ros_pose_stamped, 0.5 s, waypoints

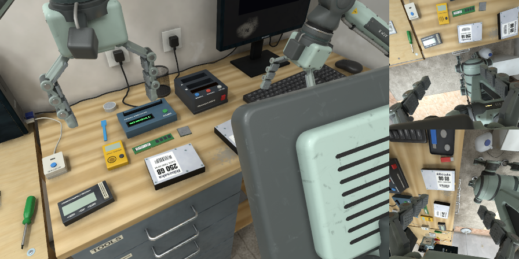R 456 -200 188, 7 32 -94, -99 14 -2, 116. L 445 184 330, 0 0 -100, 0 -100 0, 116. Camera 97 219 579, 66 -33 -68, -48 -88 -4
right_pose: {position: {x: 0.4563, y: -0.2000, z: 0.1879}, orientation: {x: -0.649, y: 0.742, z: 0.100, w: 0.133}}
right_gripper: {position: 0.1160}
left_pose: {position: {x: 0.4447, y: 0.1842, z: 0.3297}, orientation: {x: 1.000, y: 0.000, z: 0.001, w: 0.000}}
left_gripper: {position: 0.1160}

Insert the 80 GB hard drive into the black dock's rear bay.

right_pose: {position: {x: 0.4891, y: -0.1887, z: 0.1478}, orientation: {x: -0.475, y: 0.870, z: 0.131, w: -0.015}}
left_pose: {position: {x: 0.4447, y: 0.1842, z: 0.3296}, orientation: {x: 1.000, y: 0.000, z: 0.000, w: 0.001}}
